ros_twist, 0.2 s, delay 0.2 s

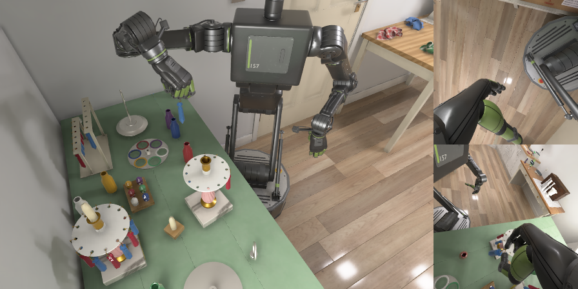R 392 -276 1146, -4 -15 -99, 19 97 -16, 3, tips 18 33 107, 18 58 108, 7 45 62, -10 42 56, -22 41 51. L 84 267 698, -78 7 -62, -62 -20 76, 96, tips 15 12 123, 21 -106 124, 4 -106 125, -13 -107 122, -28 -104 102. Base. Camera 1026 -65 1630, -68 -10 -73, -13 99 -1

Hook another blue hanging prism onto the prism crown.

right_twist: {linear: {x: 0.036, y: 0.198, z: -0.138}, angular: {x: 0.04, y: 0.00, z: 0.90}}
right_gripper: {position: 0.000}
right_thumb: {thumb_x: 0.000, thumb_y: 0.000, thumb_z: 0.000}
right_index: {index_x: 0.000, index_y: 0.000, index_z: 0.000}
right_middle: {middle_x: 0.000, middle_y: 0.000, middle_z: 0.000}
right_ring: {ring_x: 0.000, ring_y: 0.000, ring_z: 0.000}
right_little: {little_x: 0.000, little_y: 0.000, little_z: 0.000}
left_twist: {linear: {x: 0.000, y: 0.000, z: 0.000}, angular: {x: 0.00, y: 0.00, z: 0.00}}
left_gripper: {position: 0.096}
left_thumb: {thumb_x: 0.000, thumb_y: 0.000, thumb_z: 0.000}
left_index: {index_x: 0.000, index_y: 0.000, index_z: 0.000}
left_middle: {middle_x: 0.000, middle_y: 0.000, middle_z: 0.000}
left_ring: {ring_x: 0.000, ring_y: 0.000, ring_z: 0.000}
left_little: {little_x: 0.000, little_y: 0.000, little_z: 0.000}
cmd_vel: {linear: {x: 0.000, y: 0.000}, angular: {z: 0.00}}
